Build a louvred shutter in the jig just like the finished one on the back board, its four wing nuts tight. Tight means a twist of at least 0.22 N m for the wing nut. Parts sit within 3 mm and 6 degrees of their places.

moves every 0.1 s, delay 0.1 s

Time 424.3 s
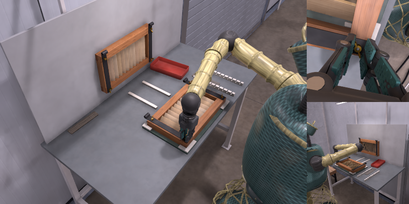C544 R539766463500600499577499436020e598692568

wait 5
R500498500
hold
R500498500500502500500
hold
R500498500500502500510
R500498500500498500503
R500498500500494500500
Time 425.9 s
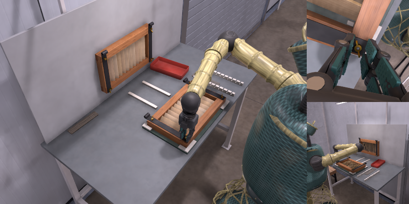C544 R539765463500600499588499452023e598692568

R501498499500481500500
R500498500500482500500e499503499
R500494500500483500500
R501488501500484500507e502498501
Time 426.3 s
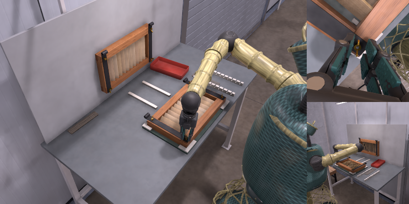C544 R539764463501600499598499480023e598693568

R510485512500490500500e514495509
R521485527500495500500e531495521
R529490538500498500500e543497528
R532496542500498500500e549499529
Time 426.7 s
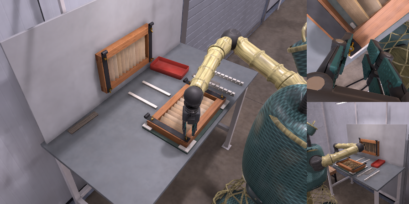C544 R546758471500600499600500493030e611691576

R533499543e553502528
R533500543500499499500e555504526
R534500543500498499500e557506524
R534500544501498499500e559505521
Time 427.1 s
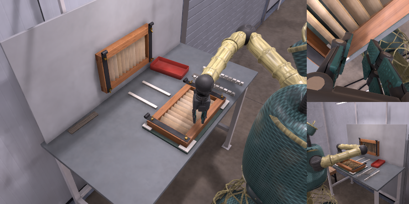C544 R560757490500600499600500496030e636693588

R533500544501498499500e562505519
R533500544500498499500e564506515
R533500543500498499500e565506512
R533500543e563507507
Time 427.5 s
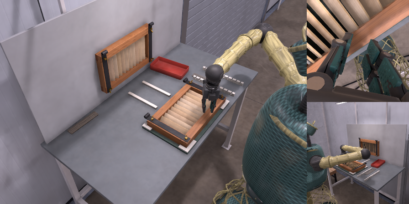C544 R575757510500600499600500499030e664696595

R533500543501498500500e566507504
R534500543e566508500
R532500541501499499500e560507497
R529501538501498499500e553506494
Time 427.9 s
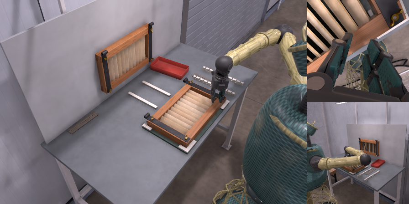C544 R590757529500600499600500502030e694699596

R522502531e542506494
R516502522
R509502512
hold
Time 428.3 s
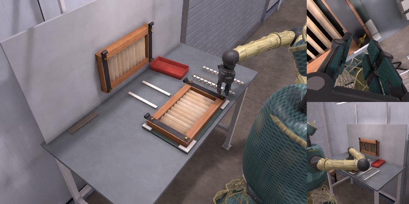C544 R599758541500600499600500504030e708701593

hold
hold
hold
hold
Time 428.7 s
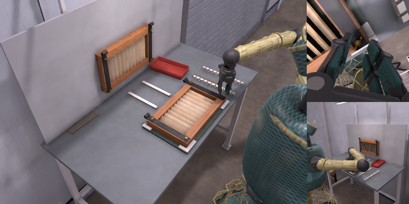C544 R599758542501600500600499504030e708701593

hold
R499500499
hold
hold
R500503500500503500485
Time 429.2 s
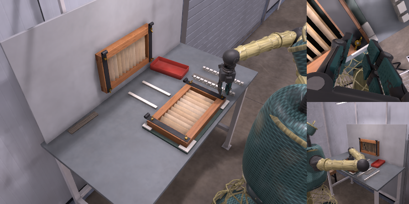C544 R599758542501600500600499504030e707701593

R500506500500506500500
R500508499500509500500
R500510499500510500500
R500512500500508500500
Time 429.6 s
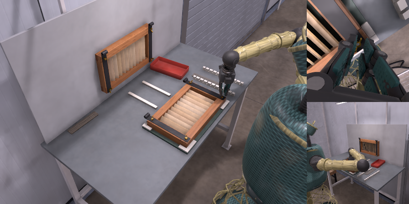C544 R599761541501600500600499493015e707702593

R500512500500504500495
R500508499e501508501
R500504499500504500500e499504500
R500501500500520500500e501502500
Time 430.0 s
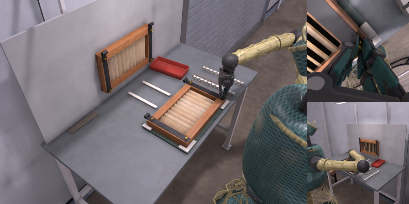C544 R599766541501600499599499487010e707704594

R499500500500536500500
R499500499500543500500
R499500499500545500500e500500500
R500500500500545500500
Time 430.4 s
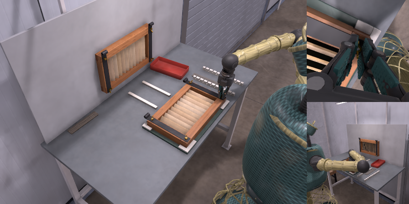C544 R599766541500600499578499437012e708704594

R500500500500545500500
R500499500500545500497e500499499
R499499500500542500500
R499499500500526500500
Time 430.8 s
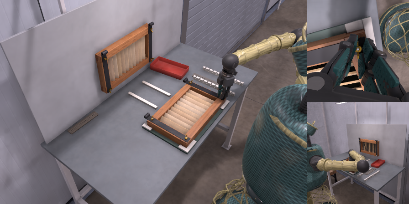C544 R599766541500600499522499402014e708703593

hold
hold
hold
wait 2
R500499500500519500500e501502500
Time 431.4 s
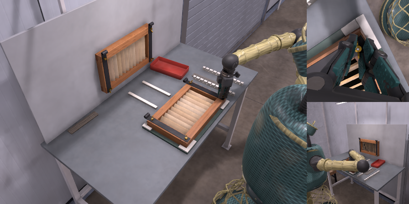C544 R599766541500600499507499400015e708703593

R500499500500536500500
R500500500500541500500e501500500
R500499500501538500500
R500499500500524500500
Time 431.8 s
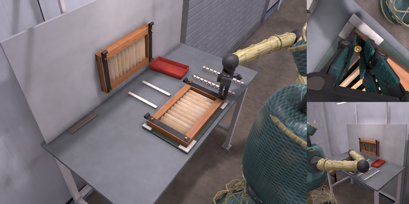C544 R599766541499600499460499408019e708703593

R500499500500510500500
hold
hold
R500499500500498500500
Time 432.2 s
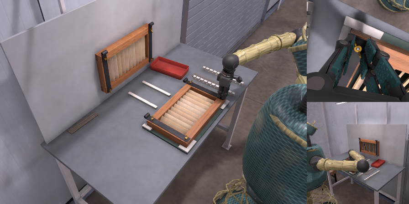C544 R599766541499600499449499414021e708702593

R500499500500493500510
R500498499500489500503
R500498499500485500500e500502500
R500498499500483500500
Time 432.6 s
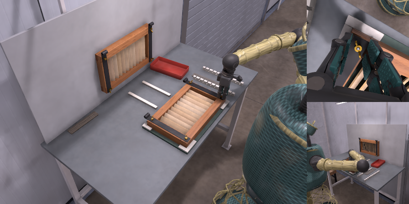C544 R599766541499600499461499408026e709702593

R500499500500482500500
R499498500501482500500
R499498499501482500500e499503501
R499497499500482500500
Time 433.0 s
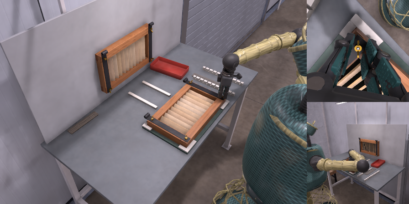C544 R599765541499600500488499401024e708703593

R499496501500482500507
R492486506500484500500
R483478512500487499500
R471484521500485499500e477495504
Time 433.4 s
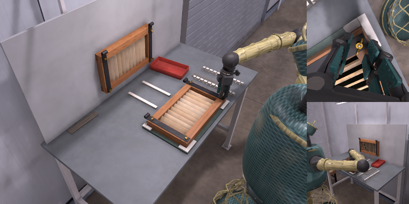C544 R597760543499600499514499401030e706700594

R462495529500482500500e471501505
R458500533500481500500e468500505
R458500532500481500500e469500505
R458500531501481501500e469503504
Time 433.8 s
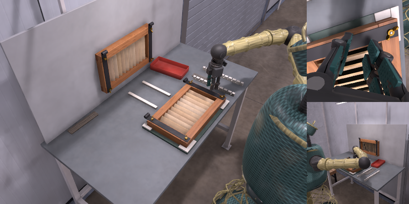C544 R580758556501600498540498408031e692700596

R458500531501481501500e468503503
R460501530501482501500e469502502
R463501528501483501500e472501501
R472501521501487501500e477501500
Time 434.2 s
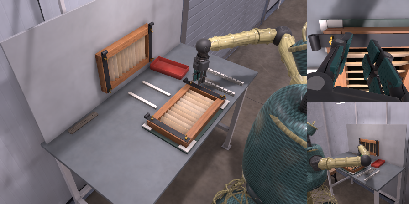C544 R562758570501600498564498424030e678701597

R482502513501492501500
R491502506501496501500
hold
R500500500
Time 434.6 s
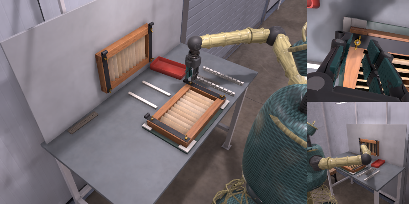C544 R555759575500600499573499431031e674701597

hold
R500501500500501500485
R500507500500502500500
R500514499500504500500
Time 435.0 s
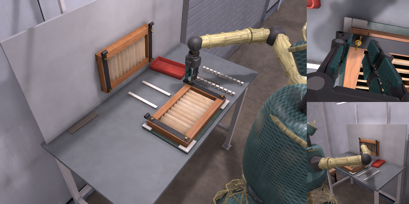C544 R555759575500600499572499430021e674701597

R500515499
R500512499501502500495e500509501
R500508499e498505500
R499504500500503500500e500501500
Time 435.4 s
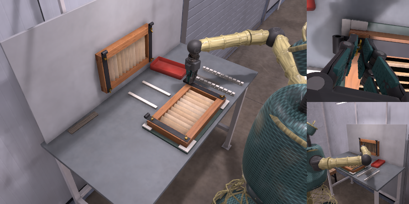C544 R555765575500600500569500427010e674704597

R499501500500520500500e500501500
R500499500500539500500
R500500499500547500500e501498500
R500500500500549500497
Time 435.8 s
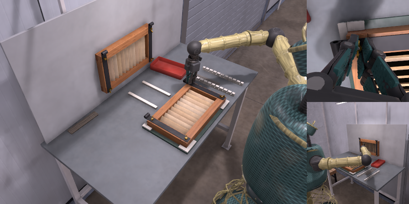C544 R555766575500600499535499406013e674703597

R500500500500549500500e501498500
R500499500500549500500
R499499499500549500500e501498500
R499500499500546500500
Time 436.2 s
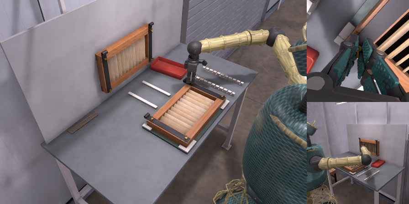C544 R555766575500600499462499408012e674702597

R500500499500529500500e500500500
R500500499
hold
R500500499500501500494
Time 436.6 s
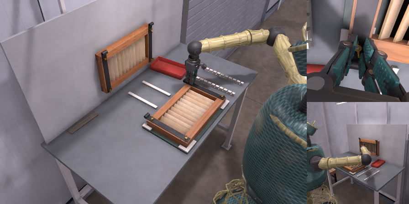C544 R555766575499600500433500426015e674702597

R499500499500504500504
R499500499499518500500
R500500499499534500500e501500500
R500500499500540500500
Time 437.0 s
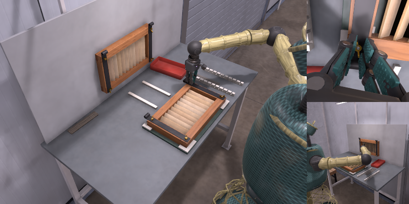C544 R555766575499600499421499438016e674701597

R499500499500539500490e501498500
R499501500500525500490
R498502501500511500500
hold
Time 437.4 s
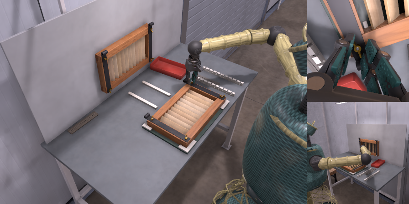C544 R555765574500600500403500476023e674700597

hold
hold
hold
R499502501500498500510
R499502501500493500500
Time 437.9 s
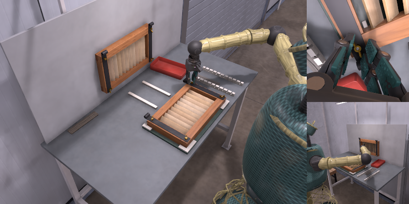C544 R555765574500600500403500475024e674700597

R499502501500488500500
R499501501500484500500e499503500
R499500500500482500500
R499499500500481500492
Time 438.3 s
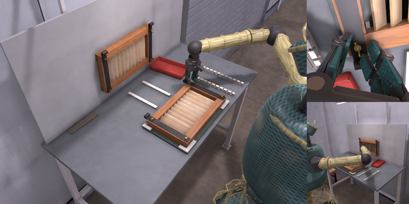C544 R555765575499600500411499454032e674701597

R499498499500481500500e499501500
R500498499500481500500
R500499500500481500500
R500497500500482500500e499501500
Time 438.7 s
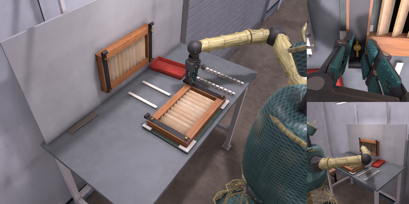C544 R555765575499600500430499428026e674700597

R500493499500483500500
R500486499500485500540
R500469499500491500540e501489499
R503454497500497500540e502483498
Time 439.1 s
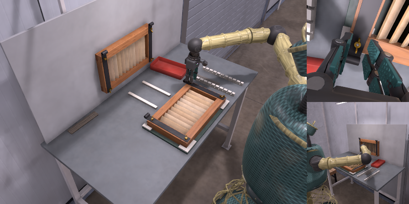C544 R555757575499600499444499417052e674698596

R512452489500499500540e509479497
R521457480500500500540e516481497
R528462475500501499529e521483497
R530466473e522485497
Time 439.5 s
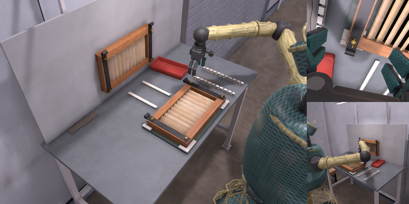C544 R565736566499600500444499417112e681689595

R530470473e522489497
R528473474
R522478480
R514485486
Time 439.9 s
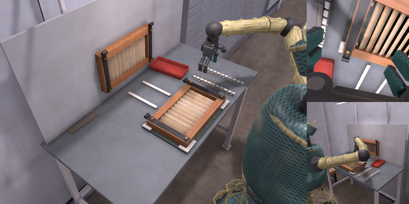C544 R576726557499600500444500417112e690684593

R507493493
hold
hold
hold
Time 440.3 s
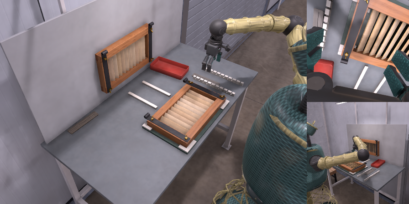C544 R578724555500600500444500417112e691683593

hold
hold
hold
hold
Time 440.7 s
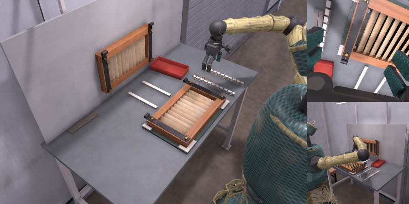C544 R578724555500600500444500417112e691683593

hold
hold
hold
hold
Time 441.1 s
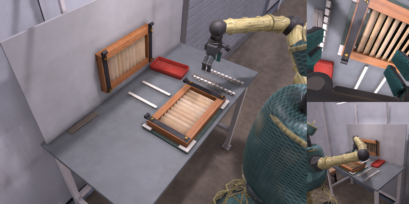C544 R578724555500600500444500417112e691683593

done
